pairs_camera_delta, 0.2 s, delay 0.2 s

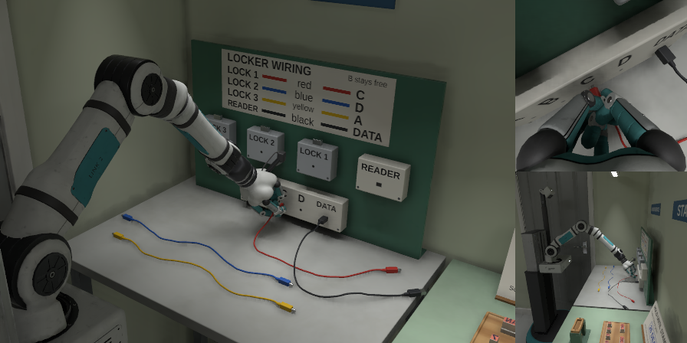R 64 93 1561, 58 52 63, -29 85 -43, 15, tips 0 20 121, -21 6 81, 5 6 144, -10 16 150, 11 13 100. Base. Camera 788, 1 -91 -41

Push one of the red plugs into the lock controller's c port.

position x=+1 y=+0 z=+0 grip=+16 thumb thumb_x=+0 thumb_y=+7 thumb_z=-12 index index_x=+2 index_y=+0 index_z=+11 middle middle_x=+5 middle_y=+7 middle_z=+1 ring ring_x=-6 ring_y=+7 ring_z=+0 little little_x=+7 little_y=-4 little_z=-6 | base forward=+0 left=+0 turn_left=+0.0
